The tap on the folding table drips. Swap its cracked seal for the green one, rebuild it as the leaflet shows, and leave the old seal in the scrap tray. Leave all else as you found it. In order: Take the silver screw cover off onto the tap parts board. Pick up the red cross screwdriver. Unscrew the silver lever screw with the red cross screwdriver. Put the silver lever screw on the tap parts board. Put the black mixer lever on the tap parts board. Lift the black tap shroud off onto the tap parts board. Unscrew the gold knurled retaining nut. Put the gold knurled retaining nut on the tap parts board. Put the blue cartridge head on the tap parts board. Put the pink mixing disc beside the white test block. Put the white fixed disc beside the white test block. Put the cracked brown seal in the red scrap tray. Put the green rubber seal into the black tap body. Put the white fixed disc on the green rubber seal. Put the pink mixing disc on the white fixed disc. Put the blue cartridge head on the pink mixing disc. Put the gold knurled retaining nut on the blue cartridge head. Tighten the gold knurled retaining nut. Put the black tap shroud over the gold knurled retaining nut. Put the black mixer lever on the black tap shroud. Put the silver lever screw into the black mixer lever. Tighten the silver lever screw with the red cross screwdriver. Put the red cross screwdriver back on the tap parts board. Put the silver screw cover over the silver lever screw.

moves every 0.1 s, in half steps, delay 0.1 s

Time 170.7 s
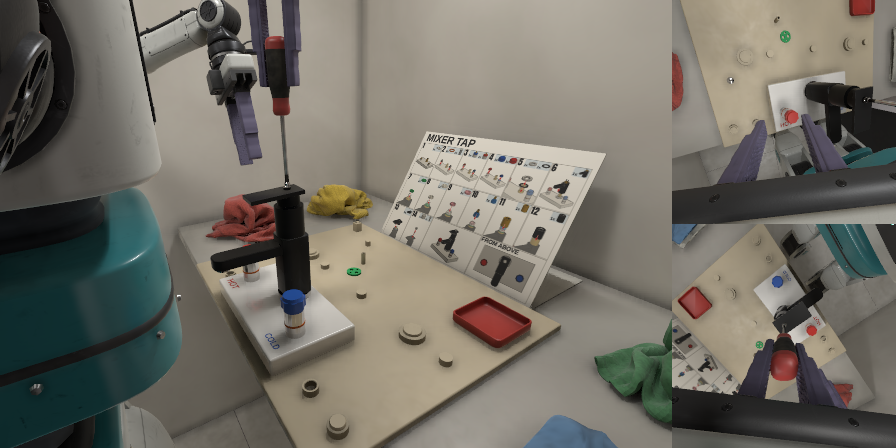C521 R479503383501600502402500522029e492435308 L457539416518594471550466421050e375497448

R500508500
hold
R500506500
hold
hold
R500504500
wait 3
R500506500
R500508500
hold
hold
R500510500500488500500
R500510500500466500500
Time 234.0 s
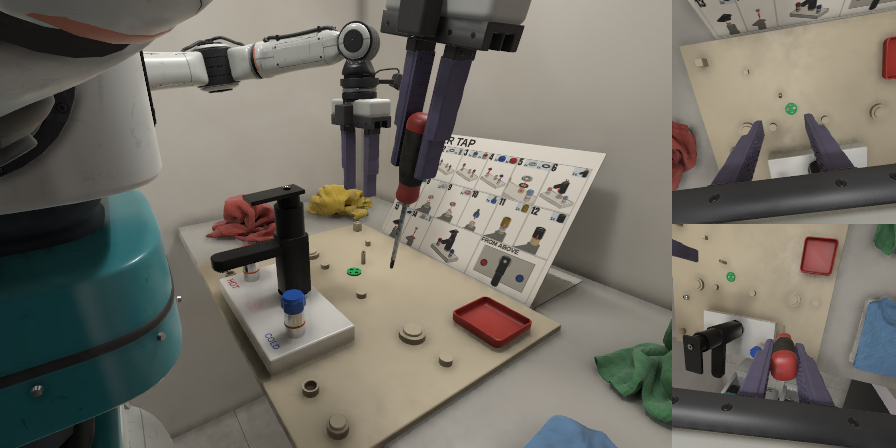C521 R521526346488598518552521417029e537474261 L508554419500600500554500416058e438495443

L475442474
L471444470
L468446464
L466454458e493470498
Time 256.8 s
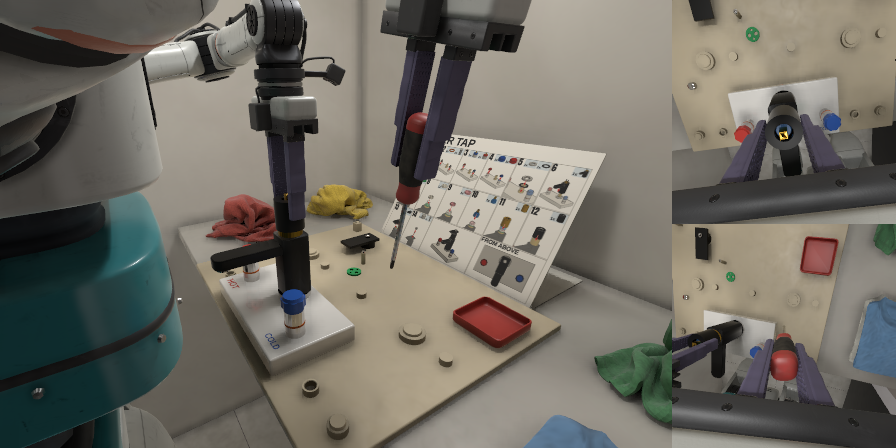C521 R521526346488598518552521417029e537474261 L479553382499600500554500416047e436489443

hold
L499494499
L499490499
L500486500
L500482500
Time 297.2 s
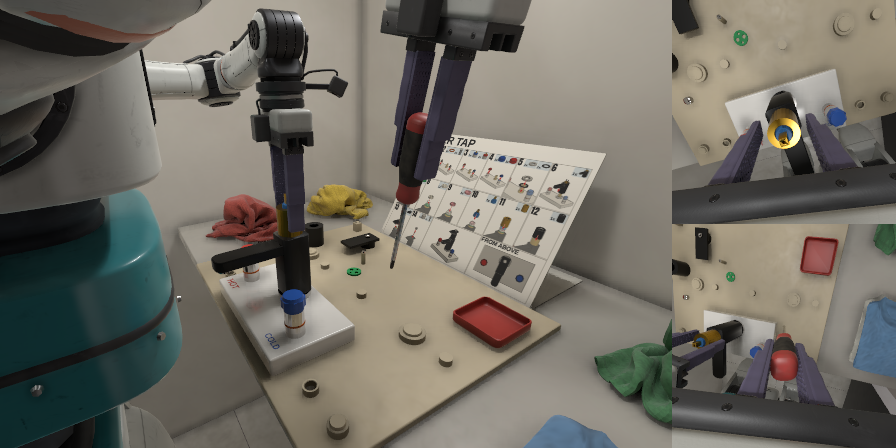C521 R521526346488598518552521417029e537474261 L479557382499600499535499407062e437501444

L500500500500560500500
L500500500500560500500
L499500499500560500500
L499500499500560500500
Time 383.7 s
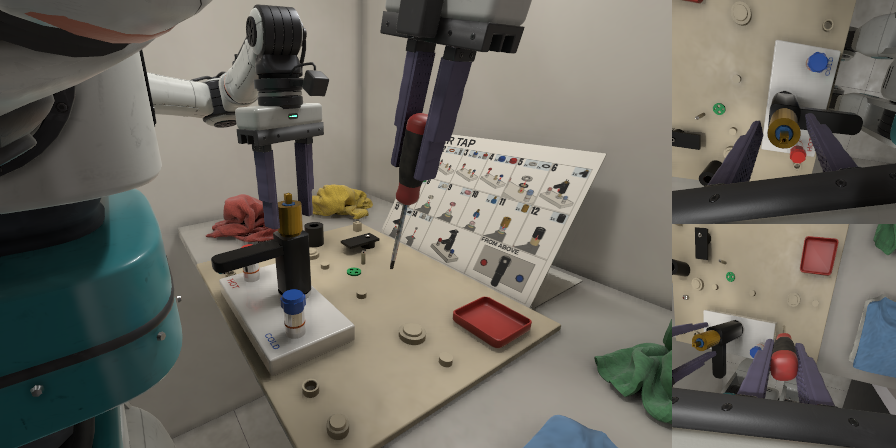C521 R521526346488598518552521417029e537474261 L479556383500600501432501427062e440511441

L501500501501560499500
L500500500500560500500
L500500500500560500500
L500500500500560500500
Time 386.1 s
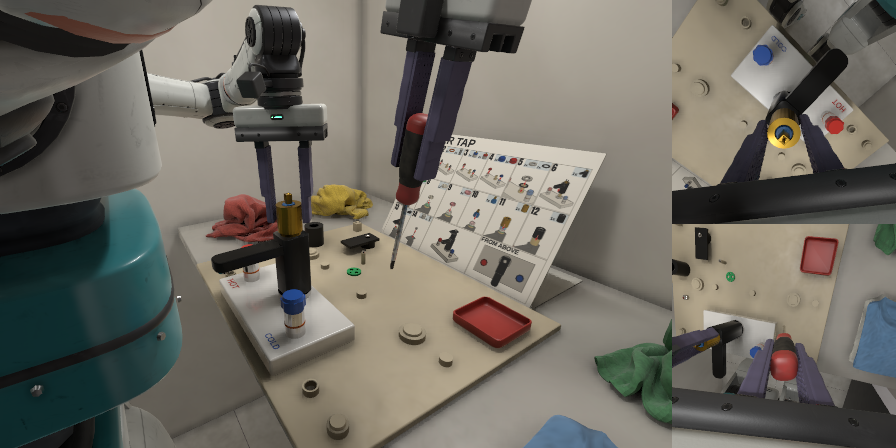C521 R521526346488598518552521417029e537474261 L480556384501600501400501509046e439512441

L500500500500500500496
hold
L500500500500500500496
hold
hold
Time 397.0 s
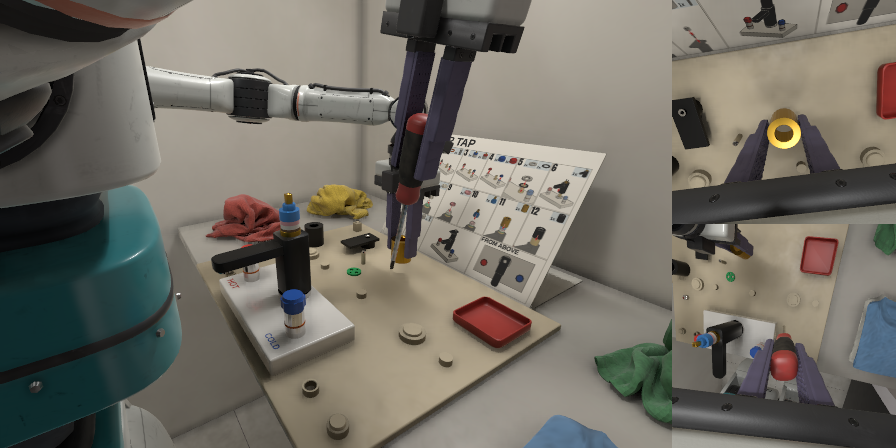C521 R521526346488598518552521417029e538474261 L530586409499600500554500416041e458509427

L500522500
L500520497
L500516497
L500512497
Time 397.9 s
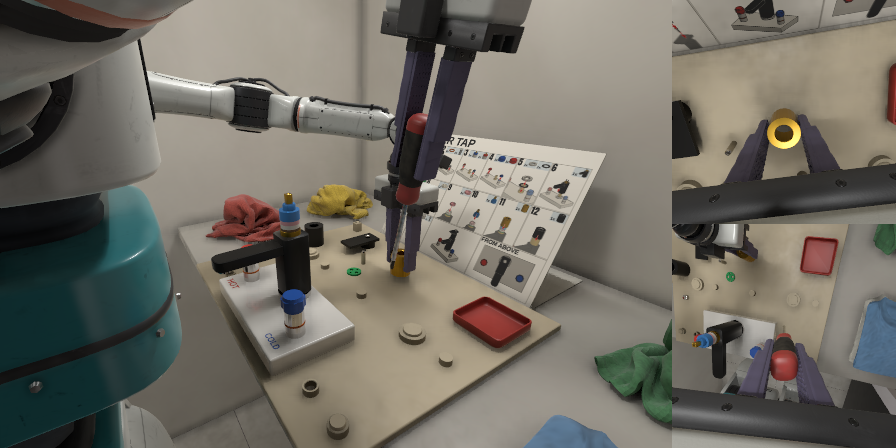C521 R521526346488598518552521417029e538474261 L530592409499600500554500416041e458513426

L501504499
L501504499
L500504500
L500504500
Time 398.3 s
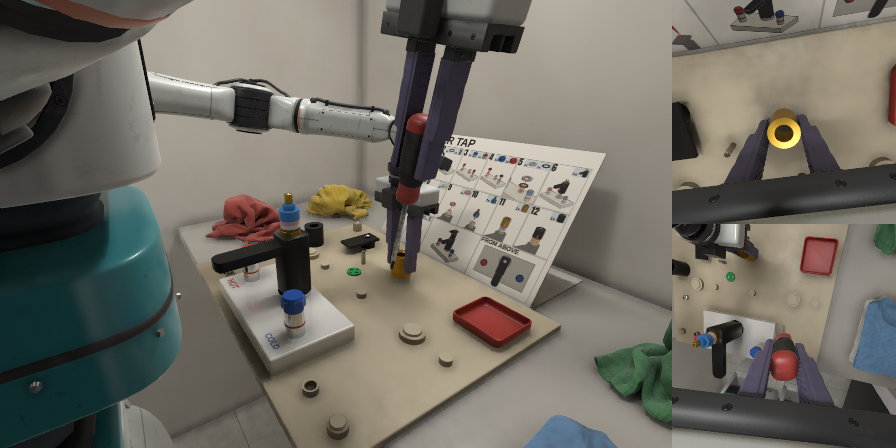C521 R521526346488598518552521417029e538474261 L530593409499600500554500416041e458513425

L499504501
L499504501
L500504500
L500504500
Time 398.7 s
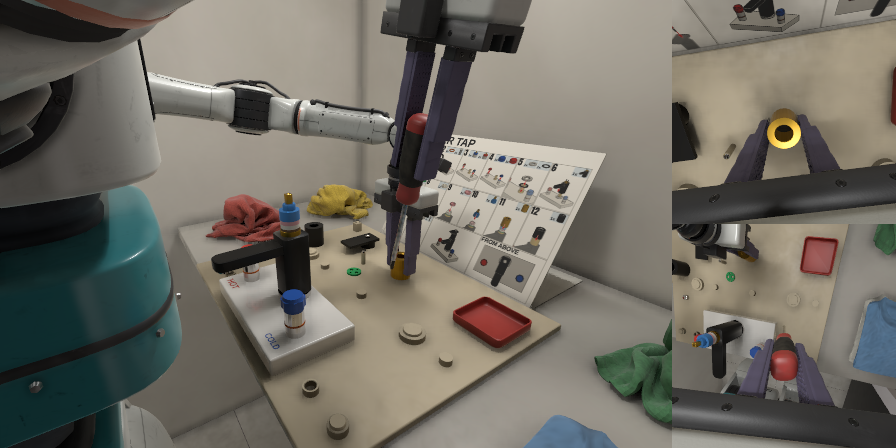C521 R521526346488598518552521417029e538474261 L530594409499600500554500416041e458514425

hold
L500502500
L500504500
L500500500
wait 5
L500500500500500500514
L500500500500500500511
hold
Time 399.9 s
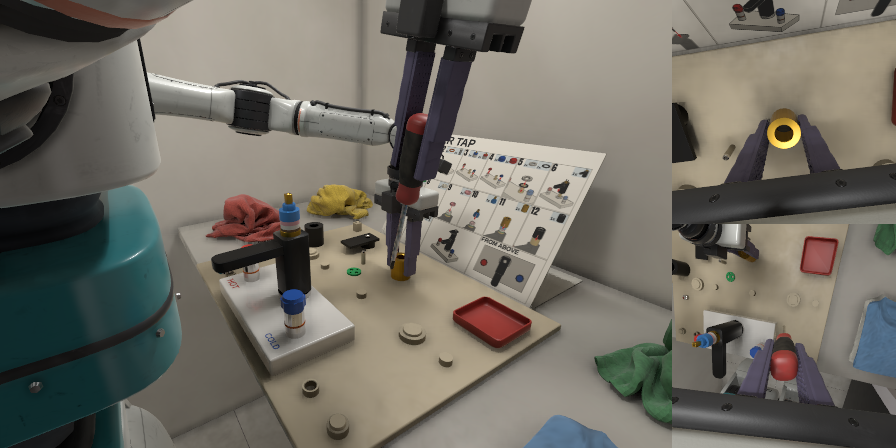C521 R521526346488598518552521417029e538474261 L530594409499600500554500416041e458514425

hold
hold
hold
hold
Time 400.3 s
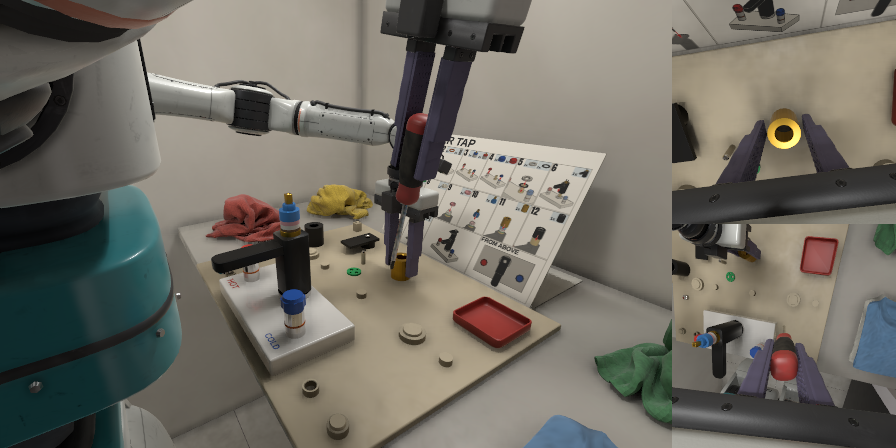C521 R521526346488598518552521417029e538474261 L530594409499600500554500416052e458514425

hold
L500494500
L500486500
L501478501
L503470500
L501458501
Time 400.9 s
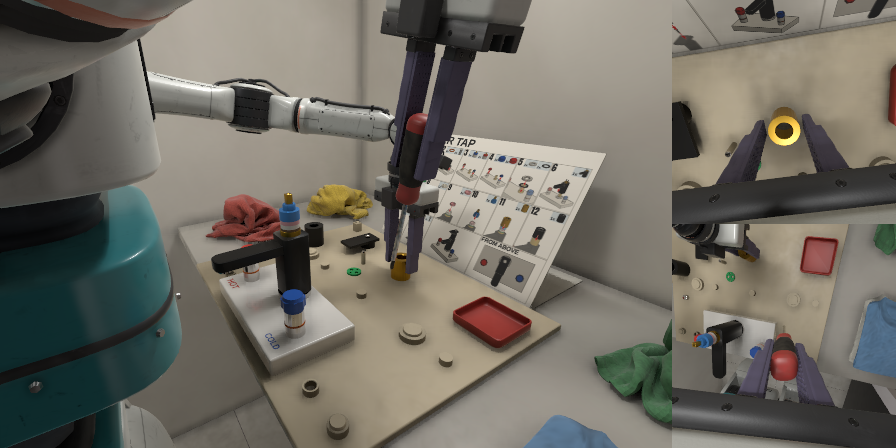C521 R521526346488598518552521417029e538474261 L530592409499600500554500416052e458513426

L500448503
L501440501
L500434500
L492432497
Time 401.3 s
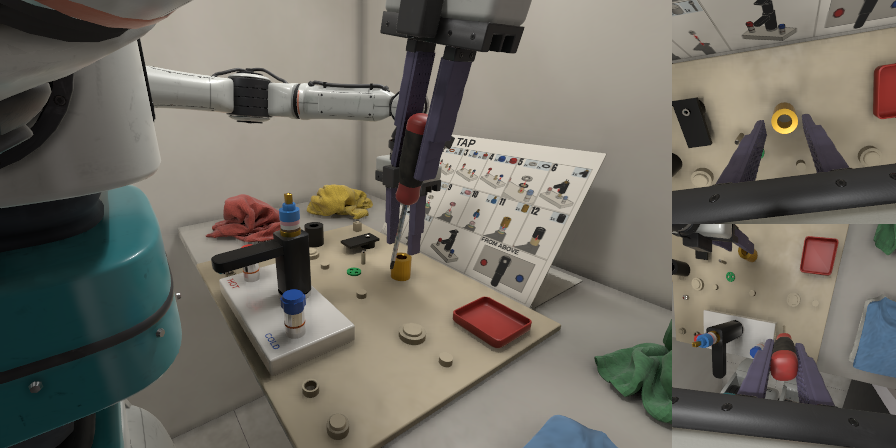C521 R521526346488598518552521417029e538474261 L530581409500600500554500416052e458508427

L482434493e491464514
L473432490e483462519
L465432487
L462434484
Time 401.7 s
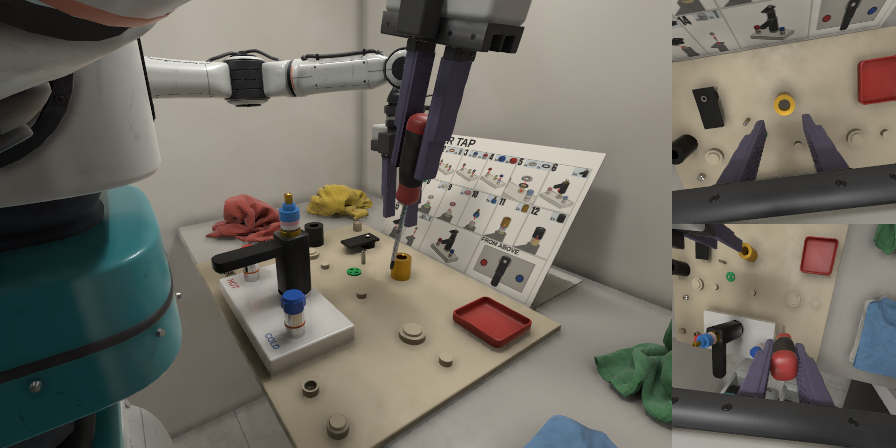C521 R521526346488598518552521417029e538473261 L527565408500600500554500416052e456500430

L461438482
L461440479
L458446476
L452452476
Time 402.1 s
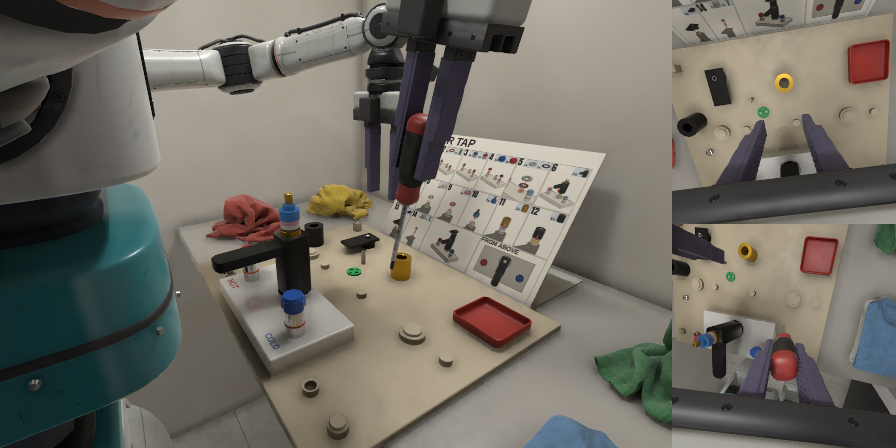C521 R521526346488598518552521417029e538473261 L518551404500600500554500416052e451495434

L447458473e476474515
L443464472e473460515
L443472469e473464515
L439482465e474478514
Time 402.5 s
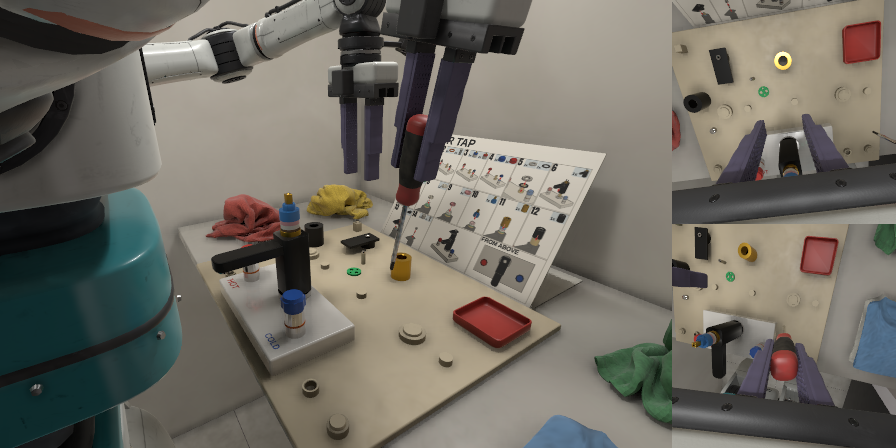C521 R521526346488598518552521417029e537474261 L507542398500600500554500416052e445488438

L433492462
L433494462
L436494462
L436498462
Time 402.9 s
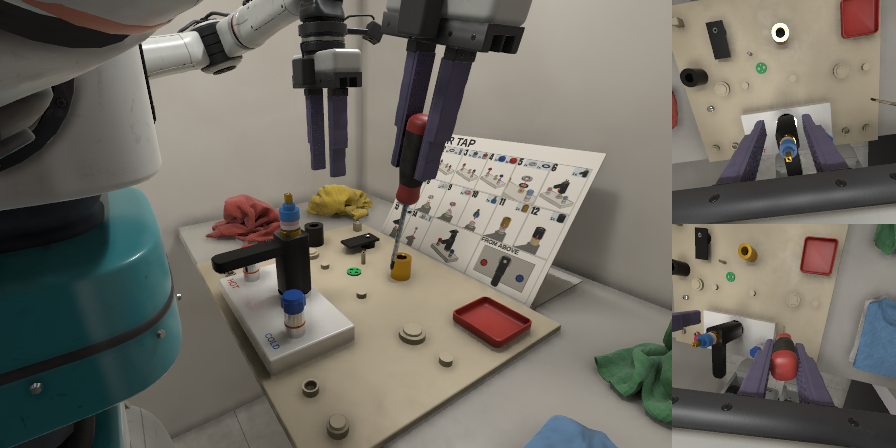C521 R521526346488598518552521417029e537474261 L492539390500600500554500416052e440485441

L441502465
L455514474
L471528484
L486536494
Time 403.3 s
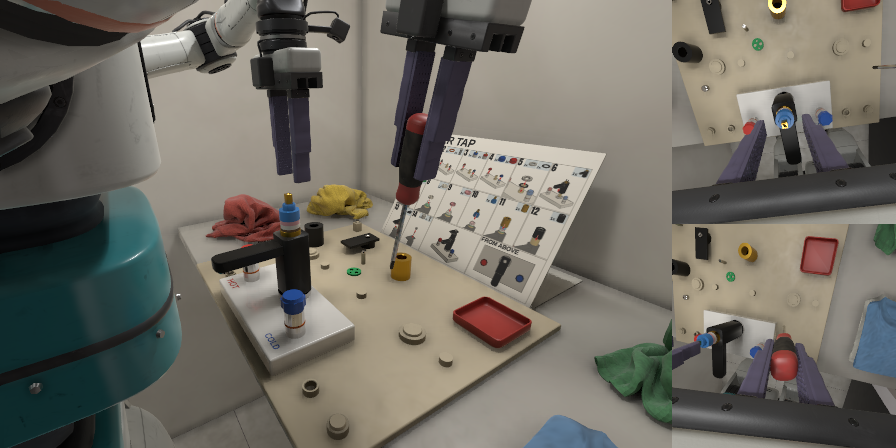C521 R521526346488598518552521417029e538474261 L480540383500600500554500416052e437485442

L497534500
L501528499
L501518499
hold
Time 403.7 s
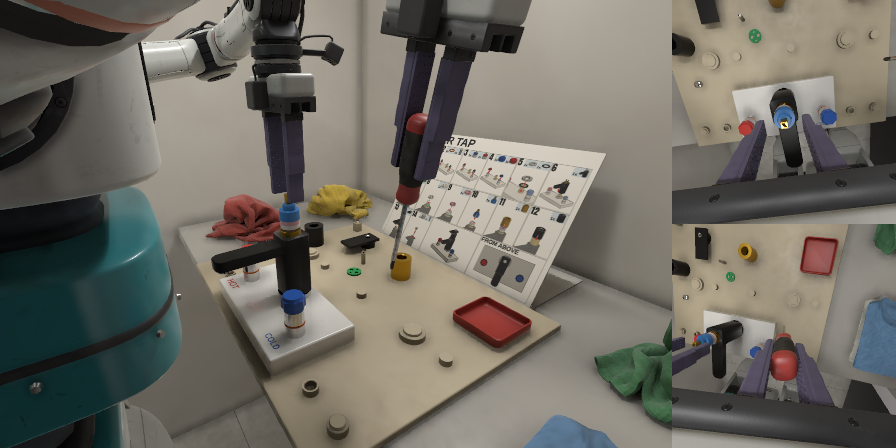C521 R521526346488598518552521417029e538474261 L478547382499600500554500416052e437489443

L500502500
hold
hold
L500504500
L501508501
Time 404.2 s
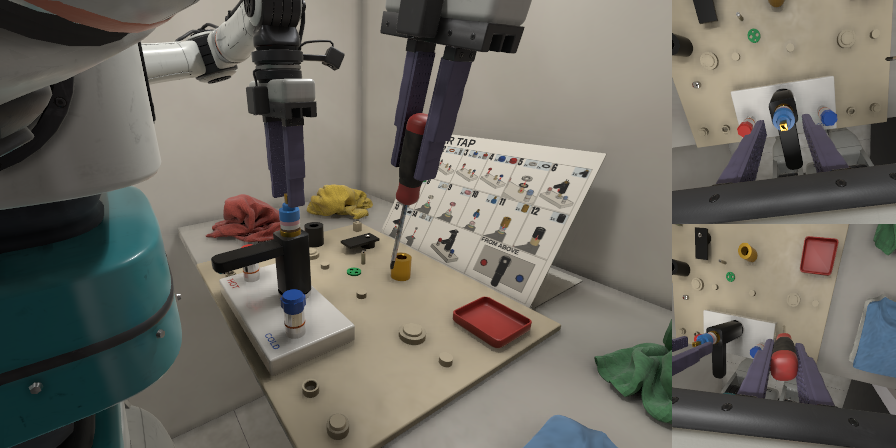C521 R521526346488598518552521417029e537474261 L478548382499600500554500416052e437490443

L501510501
L500514500
L500516500
L501516501
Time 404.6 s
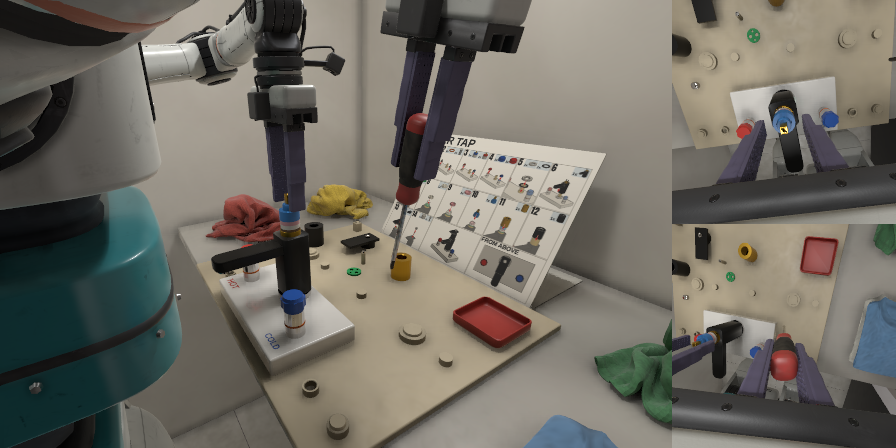C521 R521526346488598518552521417029e537474261 L479550382499600500554500416052e437491443

L500516503
L499516501
L500512500
L500506500
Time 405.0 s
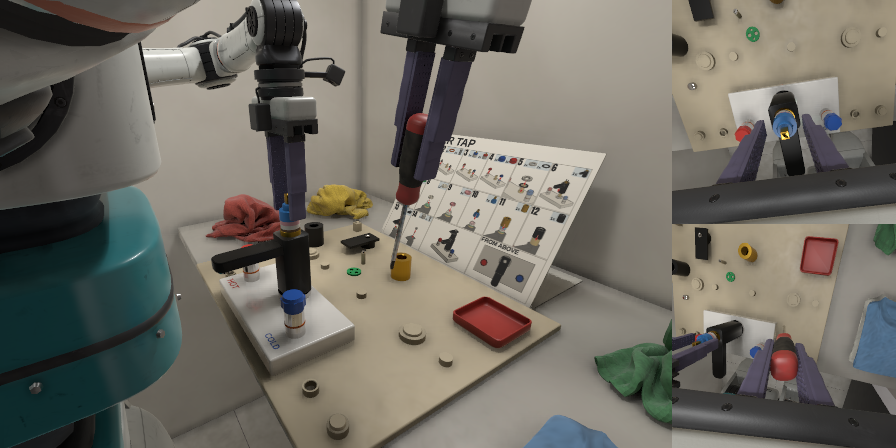C521 R521526346488598518552521417029e538474261 L479554382499600500554500416052e437493444

L500502500
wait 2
L500500500500500500460
L500500500500500500460
L500500500500500500460
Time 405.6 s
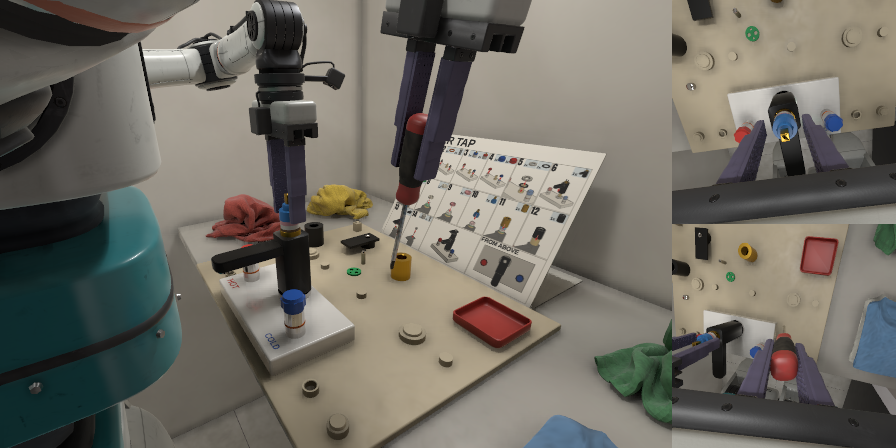C521 R521526346488598518552521417029e538474261 L479555382499600500554500416052e437493444

L500500500500500500460
L500500500500500500468
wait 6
L500496500
L501494499
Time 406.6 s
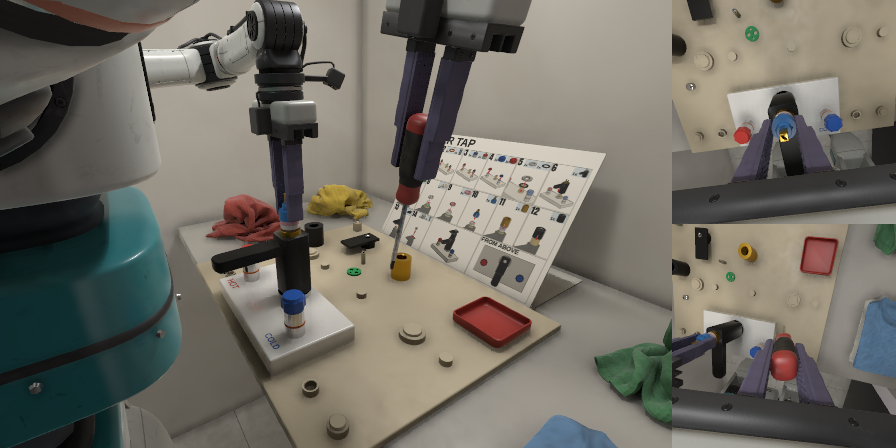C521 R521526346488598518552521417029e537474261 L479555382499600499554500416032e437493444

L501492499
L503492500
L501494501
L499494501
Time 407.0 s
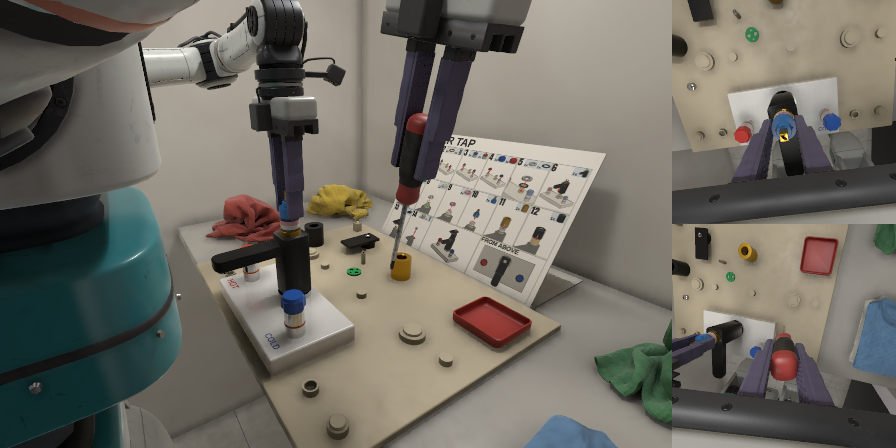C521 R521526346488598518552521417029e537474261 L479553382499600499554500416032e437493444

L499492501
L499492501
L500494500
L500494500
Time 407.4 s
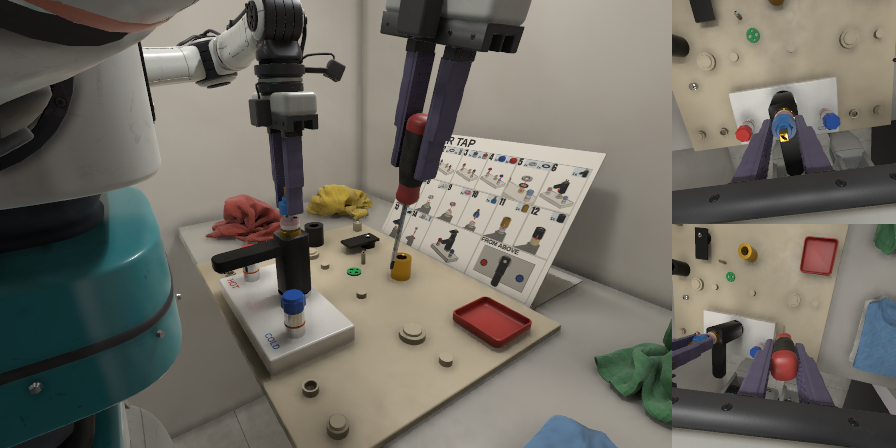C521 R521526346488598518552521417029e537474261 L479552382499600499554500416032e437492444

L500494500
L500494500
L500494500
L501494499e501490499
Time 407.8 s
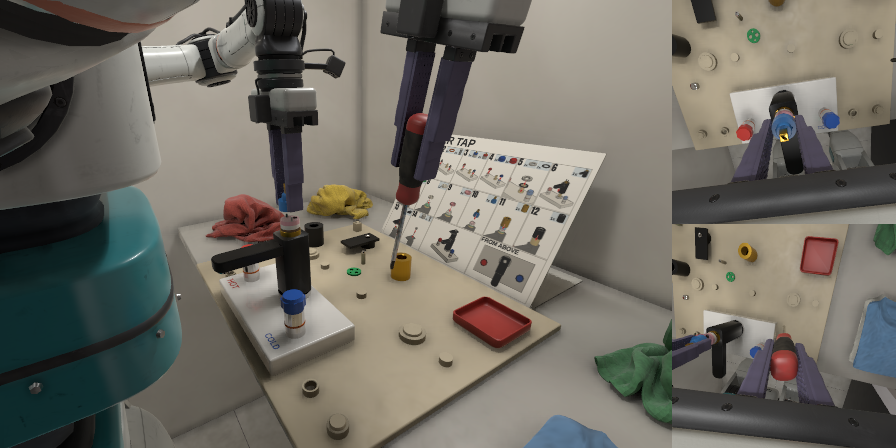C521 R521526346488598518552521417029e538474261 L479550382499600499554500416032e437491444

L501494499
hold
L500498500
hold
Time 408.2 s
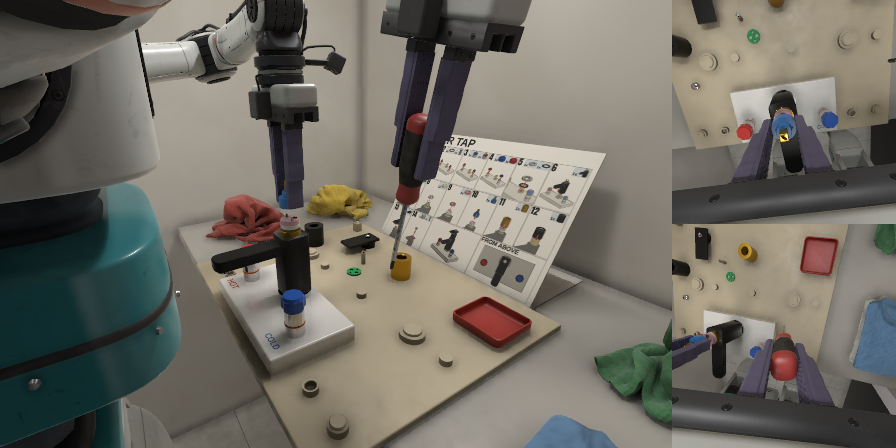C521 R521526346488598518552521417029e538473261 L479549382499600499554500416032e437490443

hold
hold
Re499508501 L499494499
L500490500
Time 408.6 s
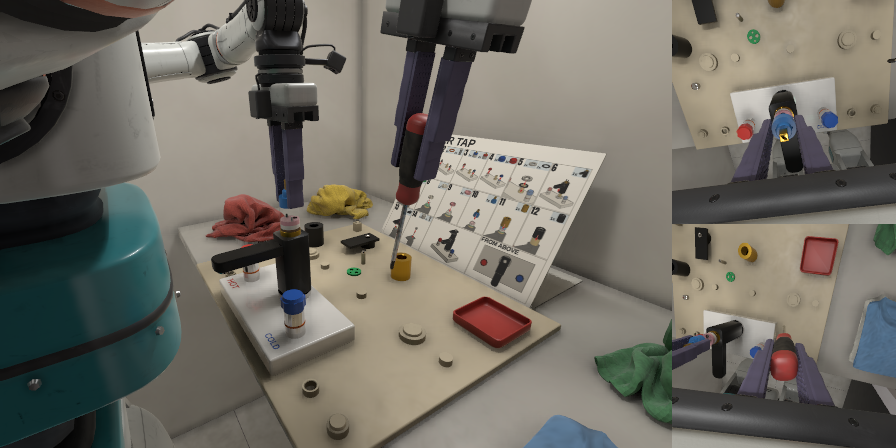C521 R521526346488598518552521417029e538473261 L479549382499600499554500416032e437490443

L507486502
L517486503
L531492506
L544500508
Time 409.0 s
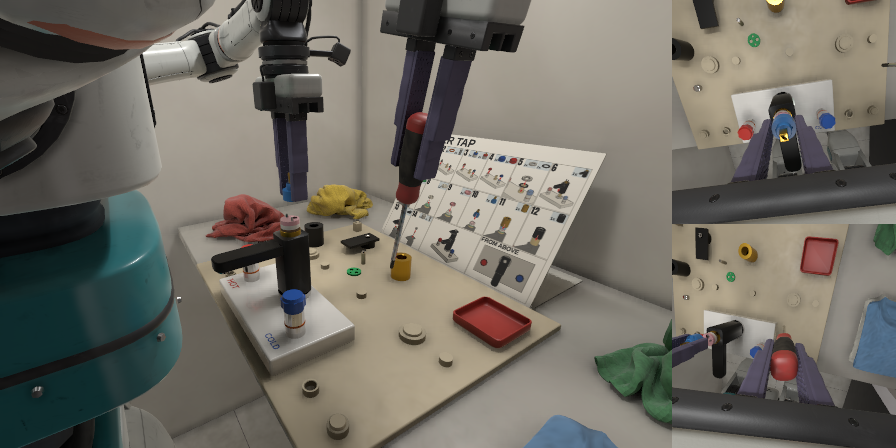C521 R521526346488598518552521417029e537474261 L482546383499600499554500416032e438489443

L554508507
L559510507
L561508511
L561506511
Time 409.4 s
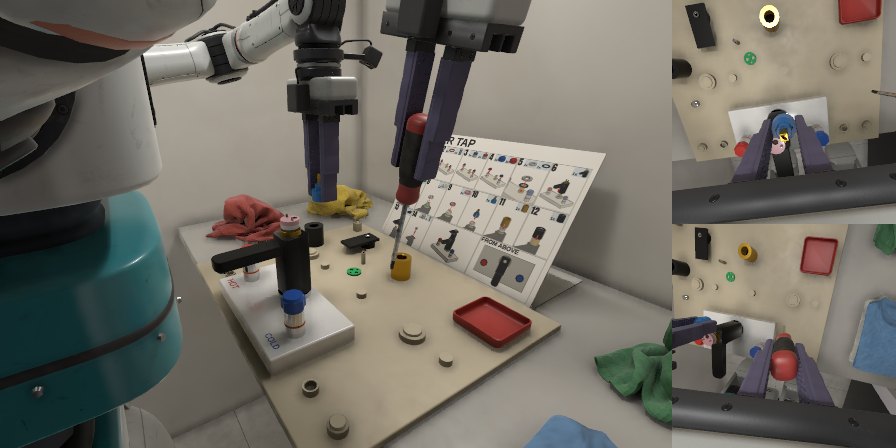C521 R521526346488598518552521417029e537474262 L494548384498600499554500416032e443490439

L559508513
L558512511
L556522510
L554530510
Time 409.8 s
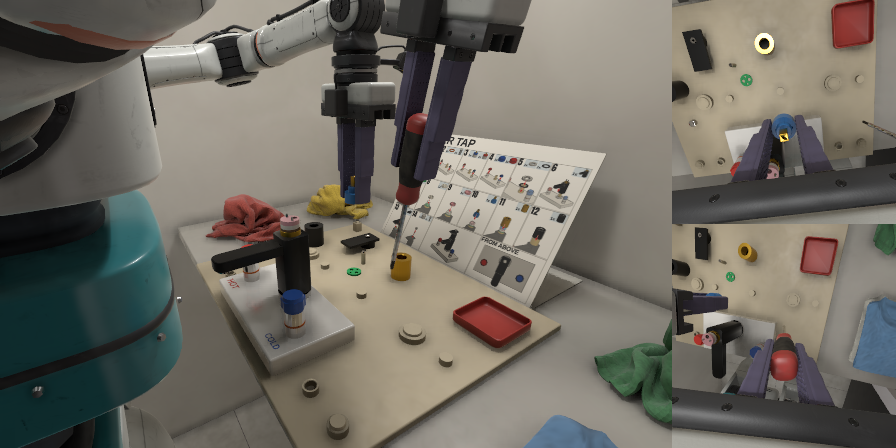C521 R521526346488598518552521417029e537474262 L507550387499600499554500416032e449492435

L549538508
L544544505
L535552502e516518485
L528558503
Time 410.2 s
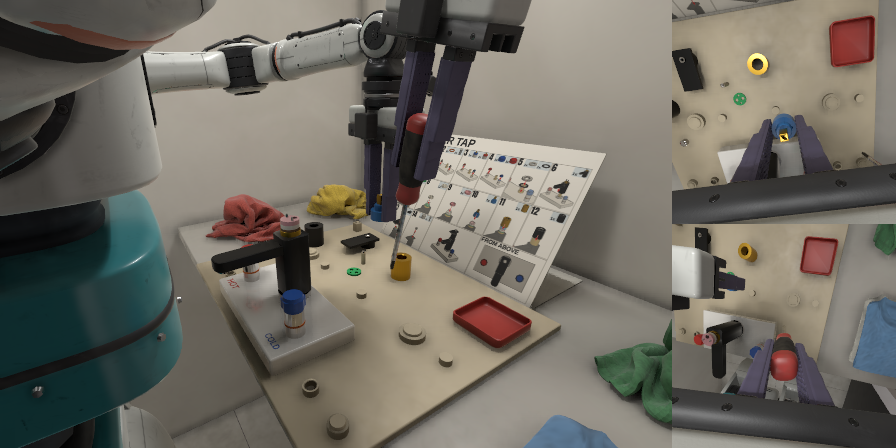C521 R521526346488598518552521417029e537474262 L517559389499600499554500416032e455496430

L523560503
L520560503
L518560502
L514558500
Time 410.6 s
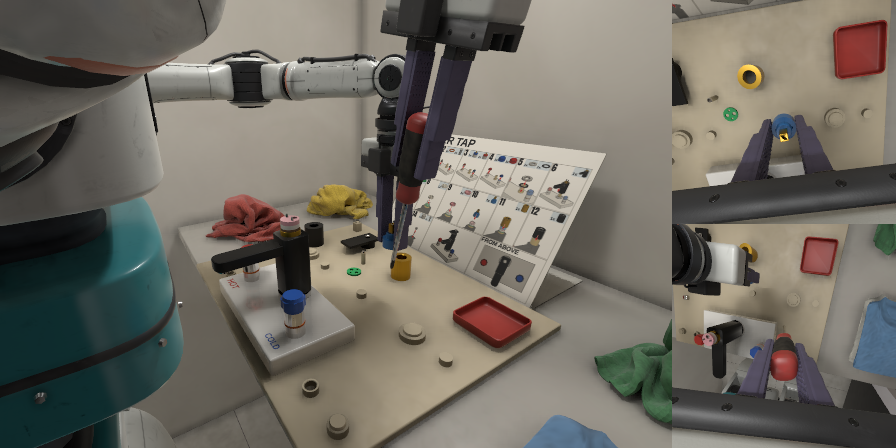C521 R521526346488598518552521417029e537475262 L522573389499600499554500416032e458502428

L508558500
L506558500
L504554502e502520493
L503550503
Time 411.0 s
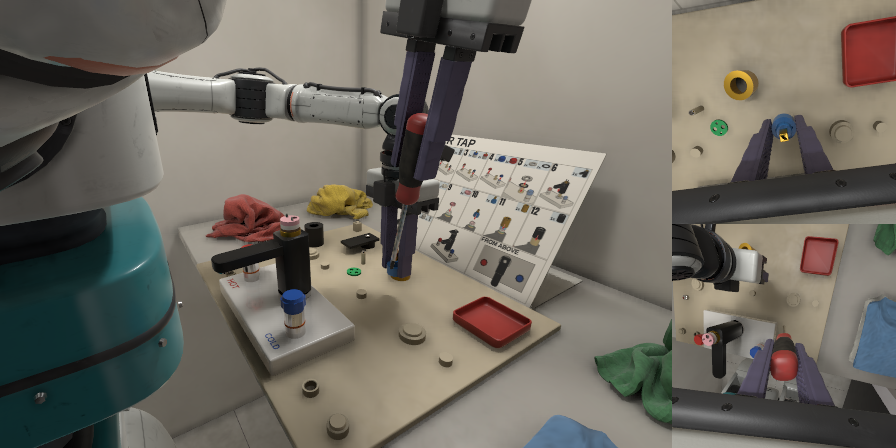C521 R521526346488598518552521417029e537475262 L524586389499600499554500416032e459509426

L501542501
L501532501
L500520500
L500512500
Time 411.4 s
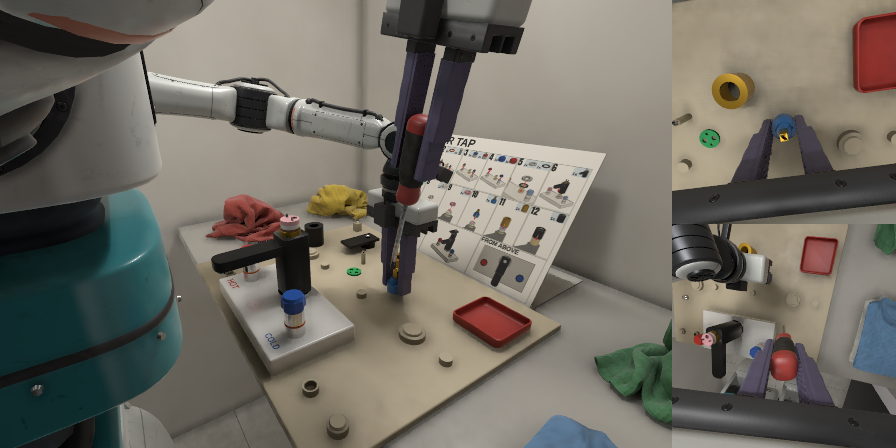C521 R521527346488598518552521417029e537474261 L524594390499600499554500416032e459513424

L500506500
L500502500
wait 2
L500500500
L501502499
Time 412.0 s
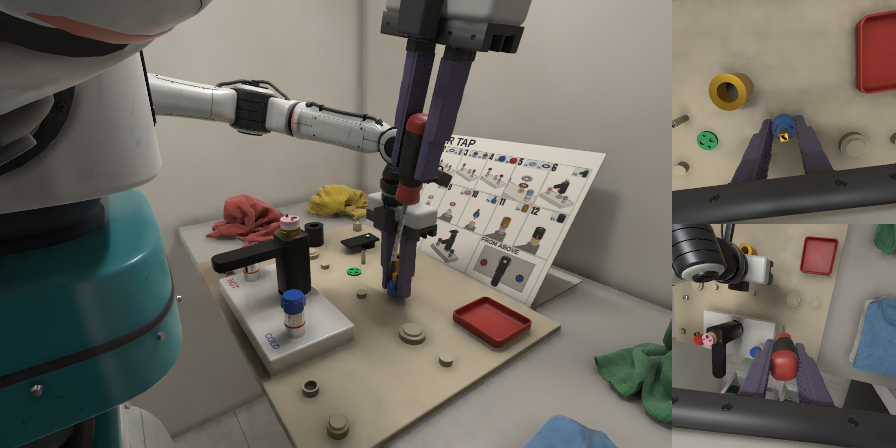C521 R521526346488598518552521417029e537474261 L524595390499600499554500416032e459514424

L501504499
L500504497
L499506499
L500506500
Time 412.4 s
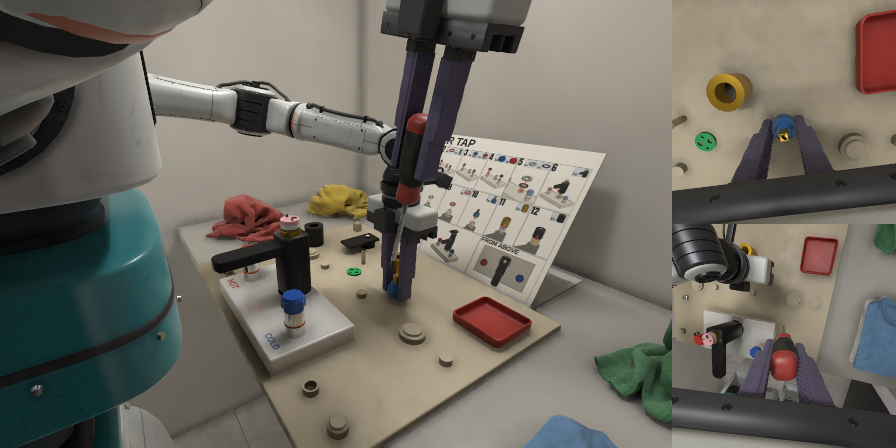C521 R521526346488598518552521417029e537474261 L524596389499600499554500416032e459514424

L500504500
L501502499
L501502499
L500504500
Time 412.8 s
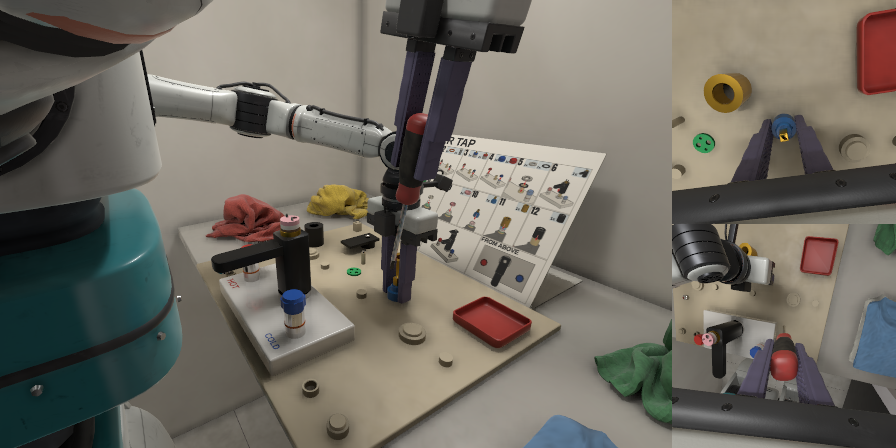C521 R521526346488598518552521417029e537474261 L525597389499600499554500416032e460515424

L500504500
L500500500
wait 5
L500500500500500500514
hold
hold
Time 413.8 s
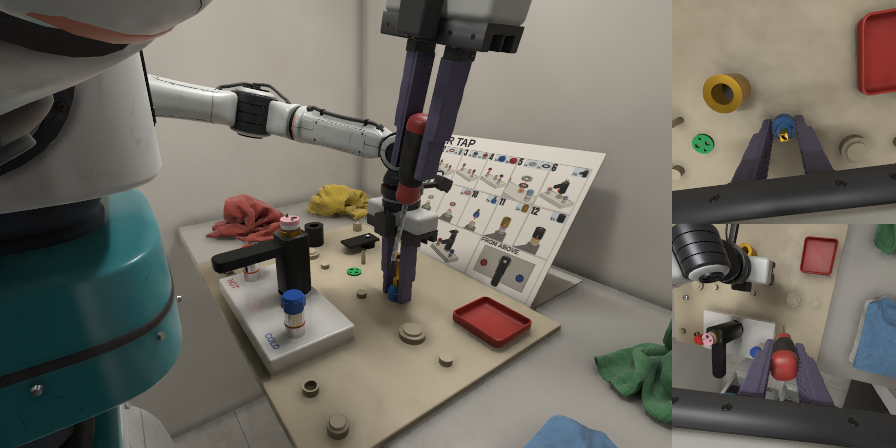C521 R521526346488598518552521417029e537474261 L525598389499600499554500416032e460515423

hold
hold
hold
L500492500
L499484499
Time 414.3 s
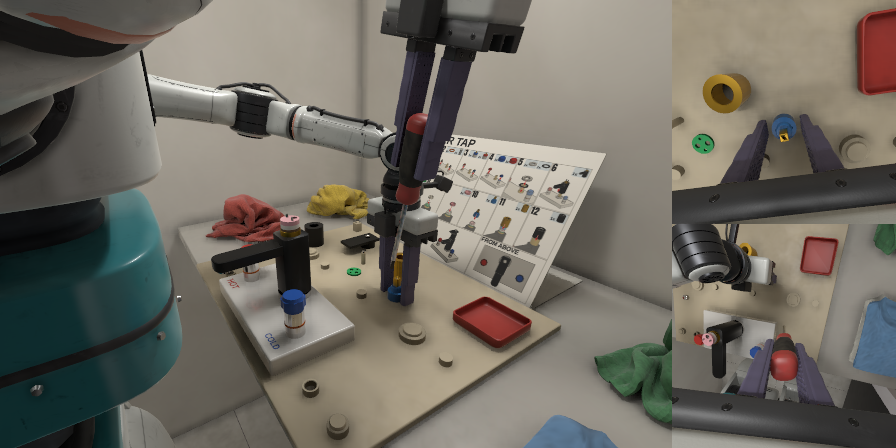C521 R521526346488598518552521417029e537474261 L525597389499600499554500416046e460515423

L499474499
L500466500
L500456500
L500448500
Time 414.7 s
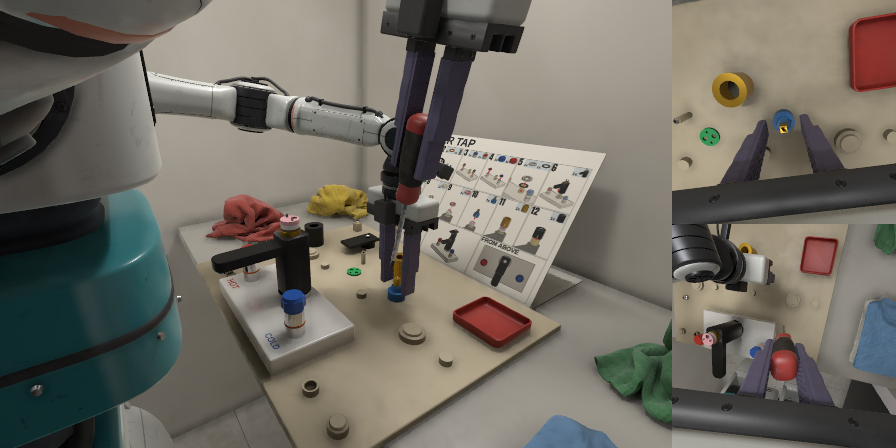C521 R521526346488598518552521417029e537474261 L524591389499600500554500416046e459513424

L496440501
L489436503
L482434501
L475436499e488462517
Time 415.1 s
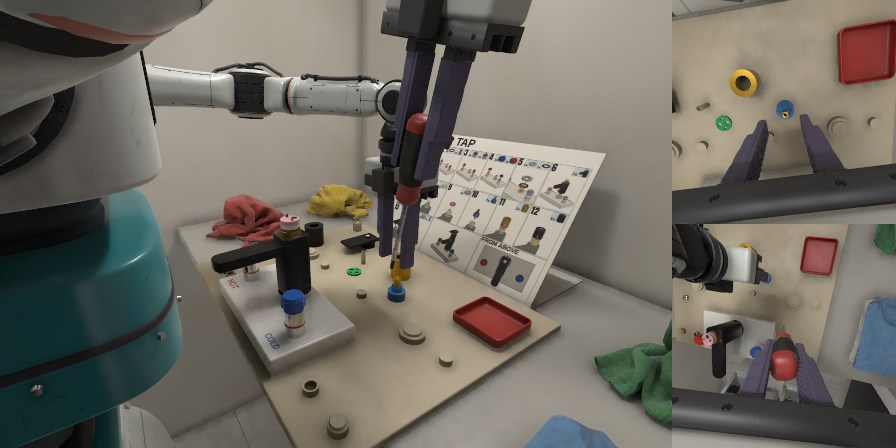C521 R521526346488598518552521417029e537474261 L523577389500600500554500416046e459507427

L472434499
L472434499
L469436499
L466440496
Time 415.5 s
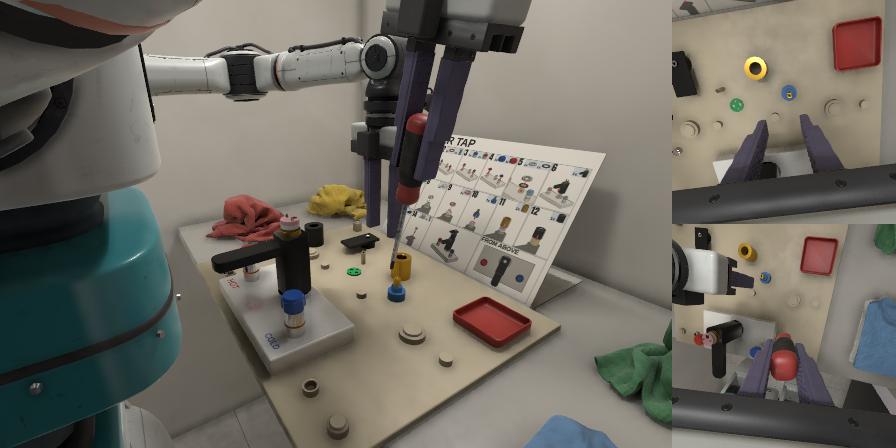C521 R521526346488598518552521417029e538474261 L517563389500600500554500416046e455499431

L459448495
L453454495
L445464492
L438474487e471480519
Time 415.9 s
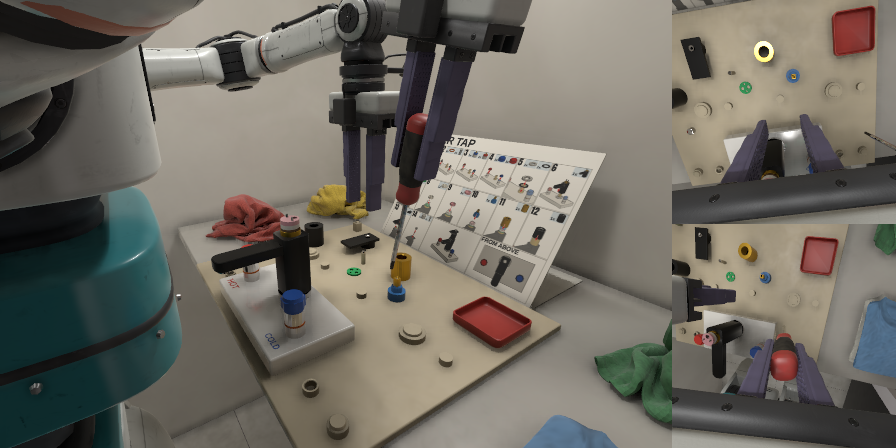C521 R521526346488598518552521417029e538474261 L507551388500600500554500416046e451494435

L434482486e471484519
L432488484
L431494483
L431500483
